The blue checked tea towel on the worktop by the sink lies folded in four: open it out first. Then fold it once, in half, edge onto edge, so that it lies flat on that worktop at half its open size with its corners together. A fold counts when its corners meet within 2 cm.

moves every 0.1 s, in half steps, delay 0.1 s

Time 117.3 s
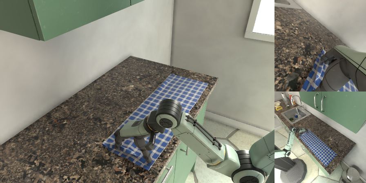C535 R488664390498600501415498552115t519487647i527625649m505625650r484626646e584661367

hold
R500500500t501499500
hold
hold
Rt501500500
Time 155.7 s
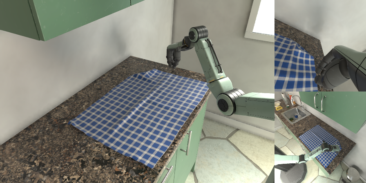C535 R543645528496600509450490586006t519543648i527568650m505569650r484570646e594644438

R482496506501498502500
hold
R500500500
hold
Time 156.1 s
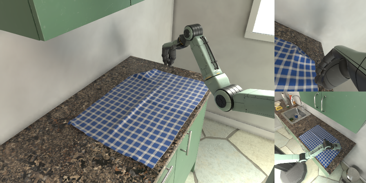C535 R538644530495599509449490586006t519543648i527568650m505569650r484570646e592641439

Rt501500500i500501500
Rt517506500i501518502m500506503r500501500
Rt545524490i503554499m499532508r499518504
Rt557544472i505576486m499578498r497548504
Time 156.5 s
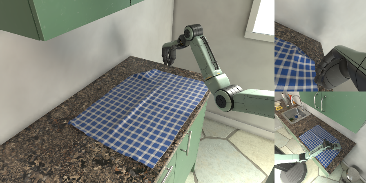C535 R538644530495599509449489586008t523544649i527572651m505570650r484570646e592641439

Rt543558455i506582465m500591482r495586483
Rt508560448m501578466r495581469
Rt492541464r497553469
Rt491518483i500503497m501512490r500514490
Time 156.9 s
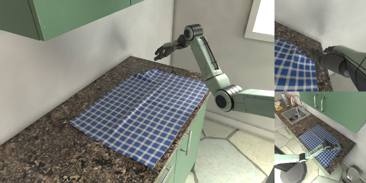C535 R538644530495599509449489586043t583603606i534664624m505665639r479651636e592641439

Rt495502500i500494505m501489509r501499501
Rt496490513i502486513m500440527r502467521
Rt487482520i503475519m501386501r505406512
Rt476476519i503476517m501386445r508383465
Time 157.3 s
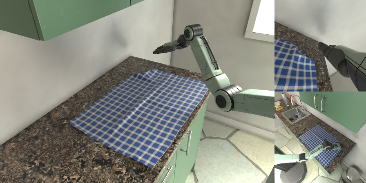C535 R538644530495599509450489586024t571619594i535663625m506661641r479660629e592641439

Rt475481514i502483510m501432429r507414434
Rt482489504i500487506m500482448r504468440
Rt493497501i499491504
Rt498498499m500500494r500500492
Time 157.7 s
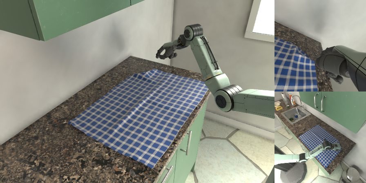C535 R538644530495599509450489586000t544596614i538638642m507548583r487544582e592641439

R498502501r500502494
R487510502497502500500
R471520504496504498500
R453530507495506496500t499499500
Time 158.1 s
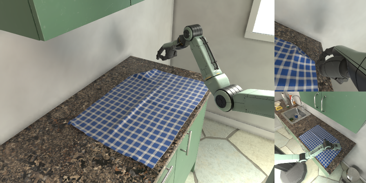C535 R537645530495600508450490586000t542594613i537632645m507548577r487545572e591640439

R441542511494506495500
R441552508492506496500
R451556508495506496500
R469556505499504498500
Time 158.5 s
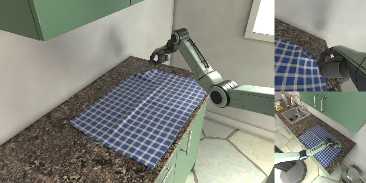C535 R526654532499600502454497589000t541593613i537632645m507548577r487545571e585634439

R488552501
R497540500
R500526500
R500512500
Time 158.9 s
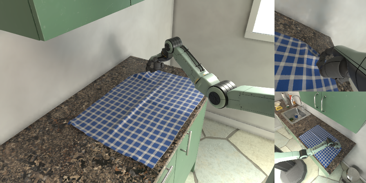C535 R522665533500600501455499589000t541593613i537632645m507548577r487545571e583635438

hold
hold
Ri501499500
R496506505500500500500
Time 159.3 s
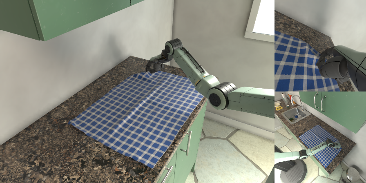C535 R522666533499600503455497589000t541593613i537632645m507548577r487545571e583636437

R490506510
R482504516503502500500
R477504519504502502500
R475502520505502504500
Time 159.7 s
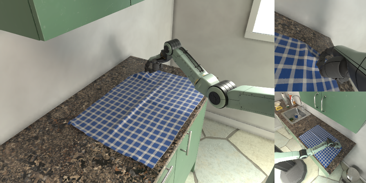C535 R520667535498600504456496590000t541593613i537632645m507548577r487545571e582634438

R477502522507502502500i500499501
R477500522507502502500
R475500520507502502500
R479498518507502502500
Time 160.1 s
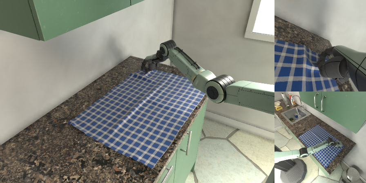C535 R514667540496600508457491590000t541593613i537631645m507548577r487545571e580627439

R483498515505502504500i500501500
R487498509
R490498507504500502500
hold
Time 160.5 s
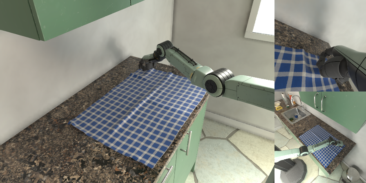C535 R510667544495599511458488590000t541593613i537632646m507548577r487545571e578620440

hold
R501500502
hold
hold
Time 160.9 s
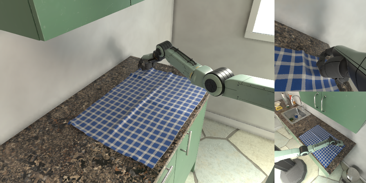C535 R509667544494599513458486590000t541593613i537632646m507548577r487545571e577620440

R499482498
R499466496
R503454483499496498500
R506454468496494498500
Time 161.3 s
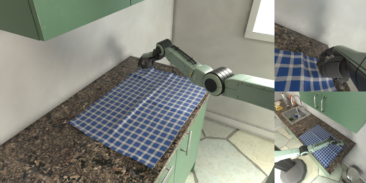C535 R509663544494599513458486590000t541593613i537632646m507548577r487545571e577620440

R510454456494492499500
R514456445493488498500
R518460443494486495500
R515466449494488495500
